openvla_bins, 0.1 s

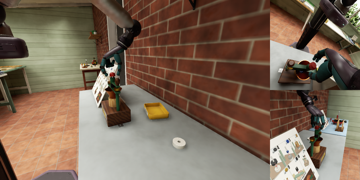R -115 -84 611, 2 95 30, -100 5 -8, 43, tips 15 18 124, 24 75 125, 6 76 126, -10 40 66, -22 39 60. Base. Camera 348, -2 -95 -31

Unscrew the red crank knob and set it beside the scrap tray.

128 128 128 129 166 141 108 128 130 128 128 127 128 128 126 127 128 128 128 128 128 128 128 128 128
